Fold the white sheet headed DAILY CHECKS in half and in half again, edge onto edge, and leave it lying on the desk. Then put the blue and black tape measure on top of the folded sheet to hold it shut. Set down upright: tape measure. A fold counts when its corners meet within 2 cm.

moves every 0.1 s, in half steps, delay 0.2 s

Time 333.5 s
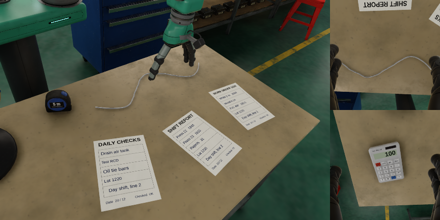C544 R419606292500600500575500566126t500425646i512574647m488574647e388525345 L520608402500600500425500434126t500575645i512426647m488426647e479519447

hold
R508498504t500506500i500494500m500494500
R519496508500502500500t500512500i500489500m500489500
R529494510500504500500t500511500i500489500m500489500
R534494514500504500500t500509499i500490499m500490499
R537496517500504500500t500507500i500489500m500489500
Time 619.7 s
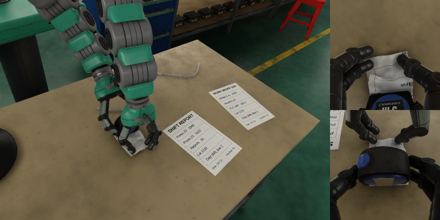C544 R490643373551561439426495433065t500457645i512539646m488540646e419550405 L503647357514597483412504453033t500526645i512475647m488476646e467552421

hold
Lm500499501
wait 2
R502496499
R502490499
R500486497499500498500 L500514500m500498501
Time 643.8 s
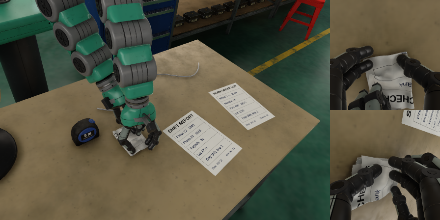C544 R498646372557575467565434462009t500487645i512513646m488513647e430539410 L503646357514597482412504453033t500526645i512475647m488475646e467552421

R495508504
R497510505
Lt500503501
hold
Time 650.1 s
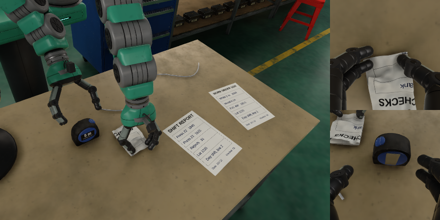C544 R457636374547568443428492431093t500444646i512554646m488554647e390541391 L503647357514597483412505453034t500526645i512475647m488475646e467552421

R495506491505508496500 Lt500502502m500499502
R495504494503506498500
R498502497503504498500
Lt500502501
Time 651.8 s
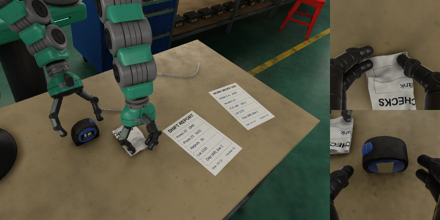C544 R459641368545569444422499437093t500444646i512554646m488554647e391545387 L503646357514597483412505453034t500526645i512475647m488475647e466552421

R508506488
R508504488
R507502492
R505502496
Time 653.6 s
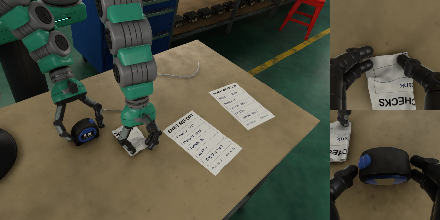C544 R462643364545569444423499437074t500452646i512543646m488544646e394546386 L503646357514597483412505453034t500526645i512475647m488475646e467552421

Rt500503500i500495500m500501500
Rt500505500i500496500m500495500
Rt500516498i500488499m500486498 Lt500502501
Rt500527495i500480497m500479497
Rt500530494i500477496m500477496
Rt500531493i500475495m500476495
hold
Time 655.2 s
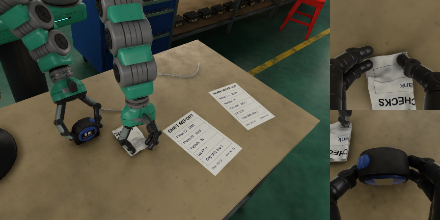C544 R462642364545569444423499437065t500457645i512538647m488540647e393546387 L503646357514597483412504453033t500526645i512475647m488475646e467552421

R500484500
R501484502
R501486502
R505488503499500498500
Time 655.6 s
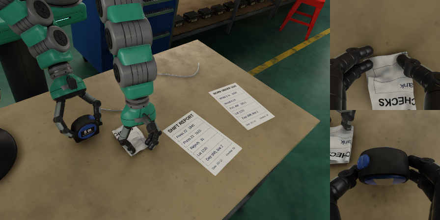C544 R462639364545569444423499437065t500457645i512538647m488540647e393543387 L503646357514597483412504453033t500526645i512475647m488475646e467552421

R509488508 Lt500503501
R510490513497500500500
R512490516
R515492519499500498500
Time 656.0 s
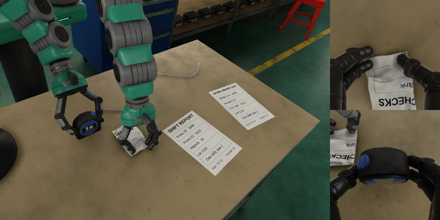C544 R463637366546568443422499437065t500457645i512538647m488540647e393542388 L503646357514597483412504453033t500526645i512475647m488475646e467552421

R517494518498500497500
R518496519
R517498518499500498500
R515498516499500498500 Lt500502501
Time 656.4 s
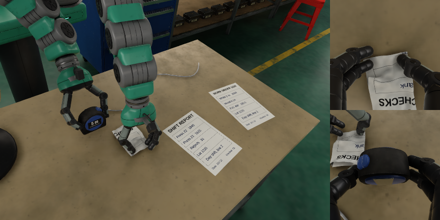C544 R467635369547567442423499437064t500457645i512538647m488540647e395541391 L503646357514597483412504453034t500526645i512475647m488475646e467552421

R515498516498500497500
R517496518
R518496519497500500500
R519496518497500500500
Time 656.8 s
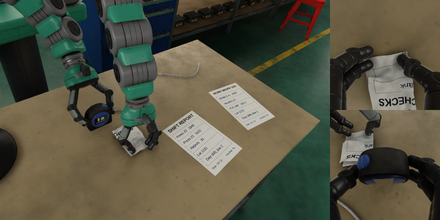C544 R470635373548566441423500437064t500457645i512538647m488540647e399542394 L503646357514597483412504453033t500526645i512475647m488475646e467552421

R521496517498500497500
R520496515498500497500 Lm500499502
R518498513
R518500513498500497500
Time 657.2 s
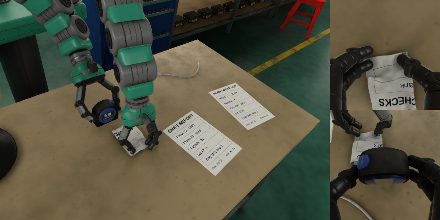C544 R474634376548564440422499437064t500457645i512538647m488540647e402543398 L503646357514597483412504453033t500526645i512475647m488475646e467552421

R517500512
R519500511497500500500e525498521 Lm500499501
R519500508497500500500e528492526
R521500507498500497500e525496521
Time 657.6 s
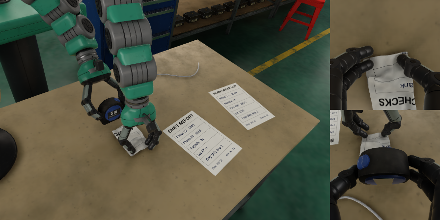C544 R478635379549563439422500437064t500457645i512538647m488540647e406544401 L503646357514597483412505453033t500526646i512475647m488475647e466552421

R521500504
R522500498499500498500
R523500494496500498500
R520500489
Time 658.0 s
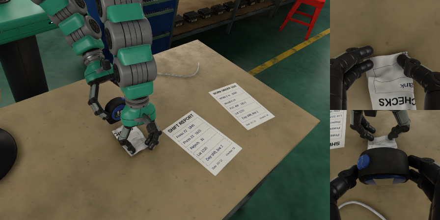C544 R483635380549561438422500437064t500457645i512538647m488540647e411543406 L503646357514597483412505453033t500526646i512475647m488475647e467552421

R515498490
R513498490499500498500
R513500487
R513500487499500498500
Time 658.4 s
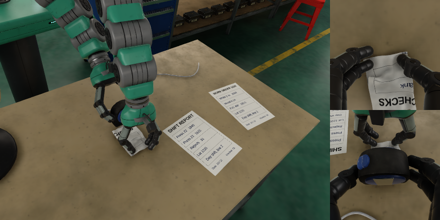C544 R486635378550560437422499437064t500457645i512538647m488540647e414544407 L503646357514597483412505453033t500526646i512475647m488475647e467552421

R511500488
R510500490499500498500 Lm500498501
R508502491
R507504492
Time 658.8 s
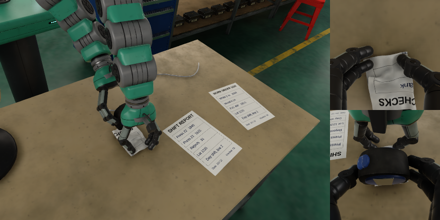C544 R489635375550559437422499437064t500457645i512538647m488540647e416545407 L503646357514597483412505453033t500526646i512475647m488475647e467552421

R505506493501500502500
R505506493
R503506495501500502500
R502504499
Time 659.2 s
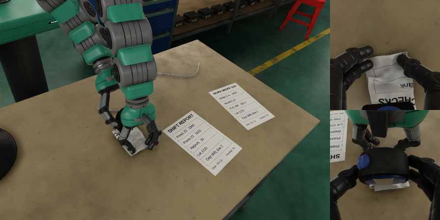C544 R491636374550559437422499437064t500457645i512538647m488540647e417546407 L503646357514597483412505453033t500526646i512475647m488475647e467552421

R501504502503500500500
R501504502504500502500
R502504499504500505500
R503506500505500503500
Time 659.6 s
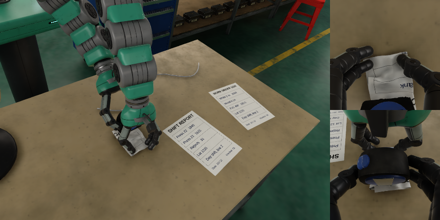C544 R491637373550560438422500438064t500457645i512538647m488540647e418546407 L503646357514597483412505453033t500526646i512475647m488475647e467552421

R503506500505500503500
R502504499
R500504497504500502500
R502504499505500503500
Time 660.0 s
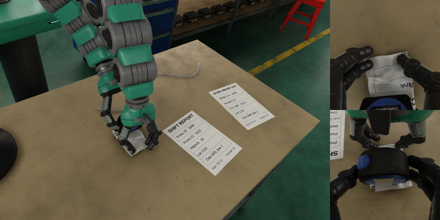C544 R492638373548564440422499437064t500457645i512538647m488540647e419545407 L503646357514597483412505453033t500526646i512475647m488475647e467552421

R502504499504500505500
R500504500504498505500 Lt500503500m500499500
R498506501505498503500
R500504503504500502500
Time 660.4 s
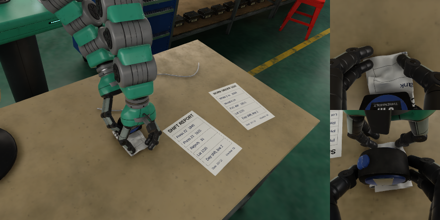C544 R492640373546566441422499438064t500457645i512538647m488539647e420545407 L503646357514597483412505453033t500526646i512475647m488475647e467552421

R501504502 Lm500499501
Lt500502501
hold
Lm500499502
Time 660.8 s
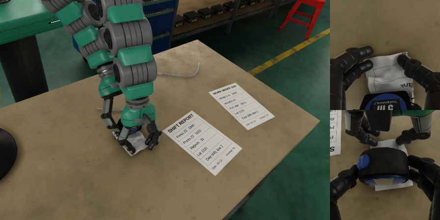C544 R492641373545569443422499437064t500457645i512538647m488539647e420544407 L503647357514597483412504453034t500526645i512475647m488475646e467552421

L498514501t500502502
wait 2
R500502500
R500502500501500502500
R500502500
R497502500
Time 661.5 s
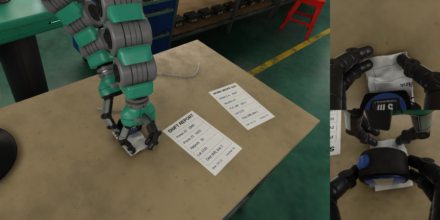C544 R492641373545569443422499437064t500457645i512538647m488539647e421545407 L503646357514597482412504453033t500526646i512475647m488475647e467552421

R497502500
R500502500 L500514500
R500504500
hold
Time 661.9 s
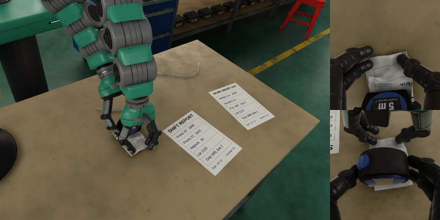C544 R492642373545569444422499437064t500457645i512538647m488539647e421545407 L503646357514597482412504453033t500526646i512475647m488475647e467552421

R499502498
R499504498
hold
hold
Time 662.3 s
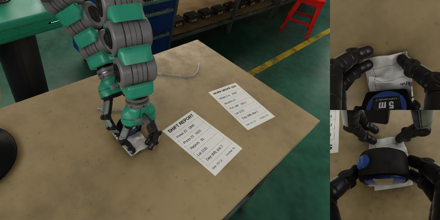C544 R492642373545569444422499437064t500457645i512538647m488539647e421545407 L503646357514597483412504453033t500526646i512475647m488475647e467552421

R500500500
hold
hold
Lt500503500
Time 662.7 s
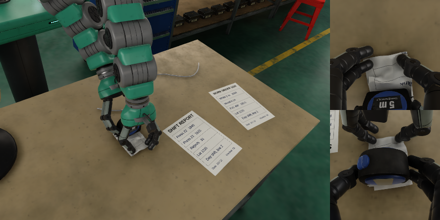C544 R492642373545569444422499437064t500457645i512538647m488539647e421545407 L503646357514597483412504453033t500526646i512475647m488475647e467552421

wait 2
Rt500516498i500487498m500488499 Lt500502501
Rt500499500i500499500m500499500
Ri500501500m500501500
Rt500499500i500502500m500502500
Rt500499500i500502500m500502500 Lt500502501
Rt500498500i500503500m500503500
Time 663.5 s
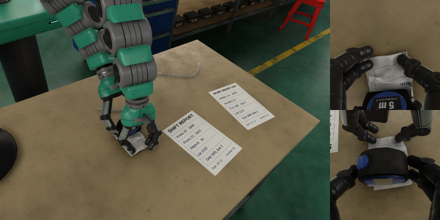C544 R492642373545569444422499437068t500454645i512539647m488540647e421545407 L503646357514597483412505453034t500526645i512475647m488475646e467552421

Rt500492500i500510500m500509500
Rt500488500i500515500m500513500
Rt500485500i500518500m500517500
Rt500488500i500514500m500513500 Lm500498502
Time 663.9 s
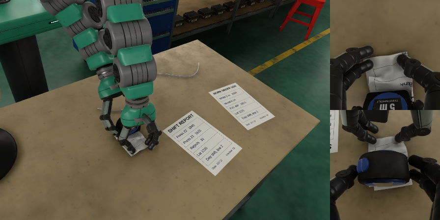C544 R492642373545569444422499437075t500451645i512543647m488545647e421545407 L503646357514597483412505453034t500526645i512475647m488475646e467552421

Rt500494500
hold
hold
hold
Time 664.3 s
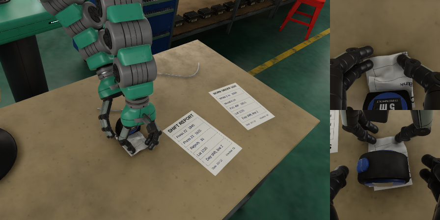C544 R492642373545569444422499437107t500436646i512561647m488561647e421545407 L503646357514597483412505453034t500526645i512475647m488475647e466552421

hold
Lm500498501
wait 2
Lt500502501
hold
R498500501
R495498507
R493496511
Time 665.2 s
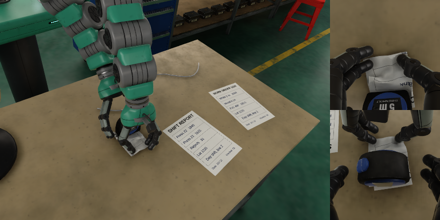C544 R492642373545569444422499437108t500436646i512562647m488562647e421545407 L503646357514597483412505453033t500526645i512475647m488475647e467552421

R490494513
R487492516
R487492518
R487492518
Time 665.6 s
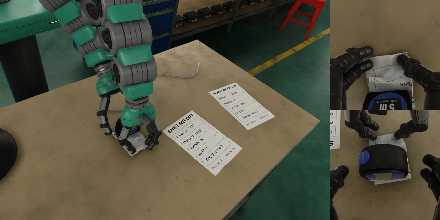C544 R490641375545569443422499437108t500436646i512562647m488562647e419544407 L503646357514597483412505453033t500526645i512475647m488475647e467552421

R484492518
R482492519
R482490522
R482488522
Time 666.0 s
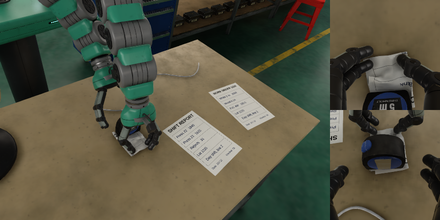C544 R486639380545569443422499437108t500436646i512562647m488562647e417543407 L503646357514597483412505453033t500526645i512475647m488475647e467552421

R483490521
R482492519
R482490519
R485488517
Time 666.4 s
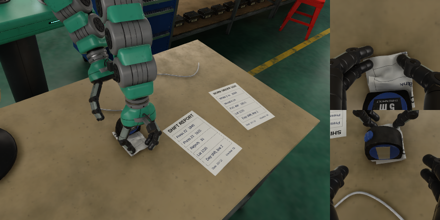C544 R483637384545569444422499437108t500436646i512562647m488562647e413541408 L503646357514597483412505453033t500526645i512475647m488475647e467552421

R490490516
R492490512
R493492511
R493494508
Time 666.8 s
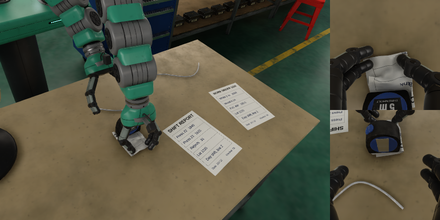C544 R479635388545569444422499437108t500436646i512562647m488562647e411539408 L503646357514597483412505453033t500526645i512475647m488475647e467552421

hold
hold
hold
L500502500
L500504500
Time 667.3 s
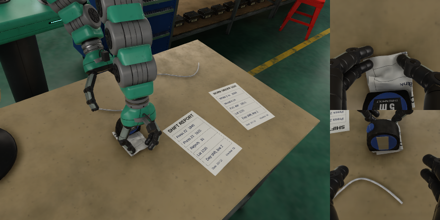C544 R478634389545569444422499437108t500436646i512562647m488562647e410538409 L503646357514597483412505453034t500526646i512475647m488475647e467552421

L499500498
L500494500
L500486500
L503482500t500499500m500500499
L503480500500498500500m500501499
L502480503500498503500t500499499
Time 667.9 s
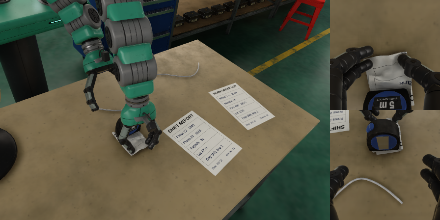C544 R478634389545569444422499437108t500436646i512562647m488562647e410538409 L503645357514597483412505453036t500527646i512475647m488474648e466551421

L502480506500498503500
L506480508502496503500
L506482508
L506484508501498502500
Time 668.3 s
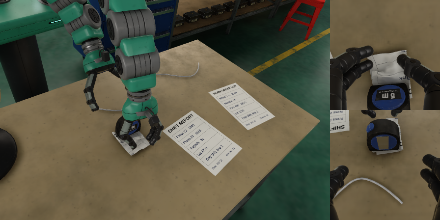C544 R478634389545569444422499437108t500436646i512562647m488562647e410538409 L503641358513597482412503452034t500526646i512475647m488475647e467548422

L506486508501498502500
L506486508501498502500
L505490506501498502500
L505492506501498502500
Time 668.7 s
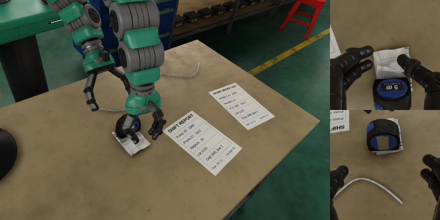C544 R478634389545569444422499437108t500436646i512562647m488562647e410538409 L505637360512598484413503450034t500526645i512475647m488475647e468546423

hold
hold
hold
R498498501t500495500i500505500m500505500 L504496505500496500500t500506500i500494500m500495500
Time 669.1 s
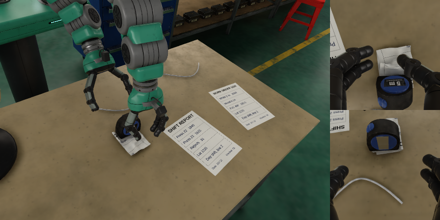C544 R478634389545569444422499437108t500436646i512562647m488562647e410538409 L506635361512598484414502449034t500526645i512475647m488475647e469545424

R496496501t500491501i500511500m500511500 L505492509501492502500t500511500i500488500m500489500
R493496501499500498500t500490500i500511500m500511500 L507490512500488503500t500516500i500484500m500484500
R491496502 L507490512500488503500t500517500i500482500m500482500
R491496502 L508488514501486504500t500518500i500482500m500481500
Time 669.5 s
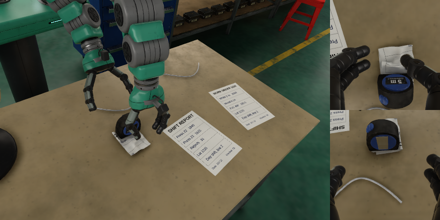C544 R478633390545569443422499437124t500429646i512570647m488570647e409538409 L506634362512598485416502446049t500534645i512468647m488468647e469544424

R491496502 L510484515501484504500t500518500i500481500m500481500
R491496502499500498500 L511484517501484504500t500517500i500481499m500482499
R488494502 L508486517501484504500t500518500i500482500m500483500
R488494502 L511488517501480504500t500515500i500487500m500487500
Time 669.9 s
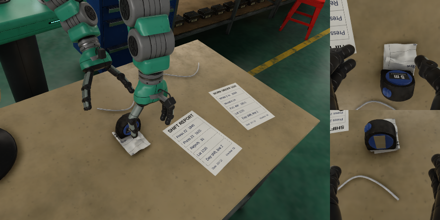C544 R476632390545568443422499437126t500425646i512574647m488574647e408538408 L508631365510599486422499437093t500556646i512445647m488445647e470542426

R488496502500500497500 L512490518501480504500i500490500m500489500
R488496502 L511494520501480504500t500505500
R487494503499500498500 L508498519501478504500t500503500
R487492503 L508500519501478504500i500499500
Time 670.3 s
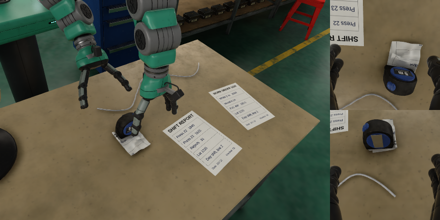C544 R473631390547567443422500437126t500425646i512574647m488574647e405537407 L510629369509599488431498428126t500572646i512429647m488429647e472539428

R486492501499500498500 L506500521502478503500
R486492501 L506502521502476503500
R486492501499500498500 L506502521501476504500
R484492502499500498500 L507504522501476504500
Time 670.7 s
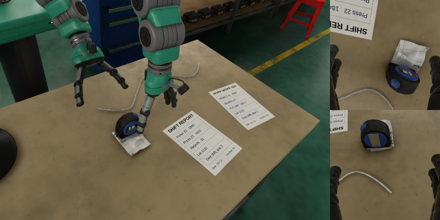C544 R470630391548566442422501437126t500425646i512574647m488574647e402537406 L512629374508599490445496416126t500576646i512426647m488426647e473538429

R485492504 L507506522504476505500
R485494504499500498500 L505510522504476505500
R484496502 L502510522501476504500
R486496501499500498500 L502508522501476504500
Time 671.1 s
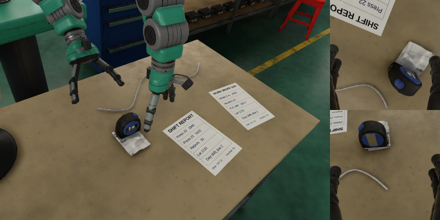C544 R467628391548565442423501437126t500425646i512574647m488574647e399536405 L513630378506600492459496409126t500576646i512426647m488426647e475537431

R487494500 L502506519502476503500
R486494501499500498500 L502506516502478503500
R486494501 L500506516501478504500
R487494503e496486508 L498508514502478503500
